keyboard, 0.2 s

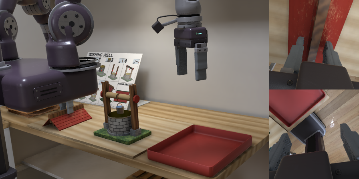R 144 165 904, 0 100 -1, 33 -1 -94, 94. L -329 392 1433, 0 100 0, 78 0 -62, 38. Base. Camera 460, -1 22 98, 100 7 0

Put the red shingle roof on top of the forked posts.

L> s1 x38
